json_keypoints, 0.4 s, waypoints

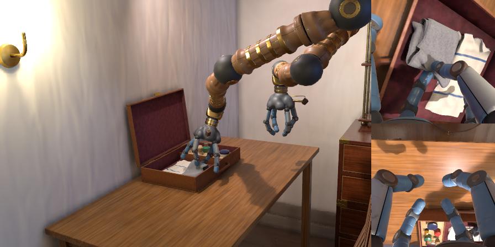R 381 -241 978, 0 0 -100, 78 62 0, 52, tips 0 -36 179, 36 0 179, 0 36 179, -36 0 179. L 715 -50 856, 23 35 -91, 40 82 42, 2, tips 0 8 179, 116 0 177, 0 -14 178, -116 0 177. Base. Camera 44 1550 1484, 40 -88 -25, -91 -40 -5
{"right": {"points": [380.5, -240.9, 1098.3, 352.2, -263.6, 978.4, 408.9, -218.7, 978.3], "thumb": [0.0, -35.8, 178.8], "index": [36.1, 0.0, 178.9], "middle": [0.0, 36.1, 178.8], "ring": [-36.2, 0.0, 178.9]}, "left": {"points": [688.2, -92.6, 965.1, 719.8, -41.3, 860.8, 710.8, -59.4, 851.5], "thumb": [0.0, 8.3, 178.9], "index": [115.7, 0.1, 176.7], "middle": [0.4, -13.6, 177.7], "ring": [-115.7, 0.0, 177.0]}, "base": [0.0, 0.0, 0.000]}

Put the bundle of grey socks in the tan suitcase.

{"right": {"points": [380.4, -240.9, 1098.2, 352.2, -263.6, 978.3, 409.0, -218.8, 978.2], "thumb": [0.0, -36.5, 178.8], "index": [36.4, 0.0, 179.2], "middle": [0.0, 36.0, 178.8], "ring": [-36.1, 0.0, 178.9]}, "left": {"points": [681.9, -120.3, 933.4, 716.6, -62.5, 833.7, 708.0, -77.6, 823.9], "thumb": [0.0, -14.5, 163.7], "index": [116.1, 0.1, 176.3], "middle": [0.4, 16.8, 156.6], "ring": [-114.9, 0.0, 177.2]}, "base": [0.3, 0.5, 0.000]}
